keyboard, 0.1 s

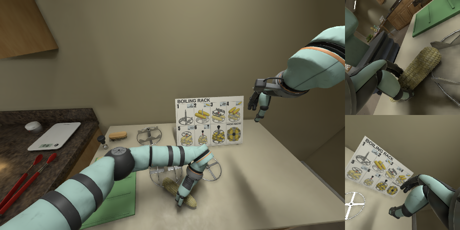R 266 214 304, 0 100 0, 26 0 96, 52, tips 13 7 104, 18 72 105, 3 71 105. L 46 562 189, 0 100 0, 57 0 82, 39, tips 13 -13 105, 18 -65 105, 4 -64 105. Base. Camera 1446, 0 60 80, 100 0 0

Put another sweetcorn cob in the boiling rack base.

L> x19 thumb 2 -14 -8 index 0 9 -4 middle 0 5 -2
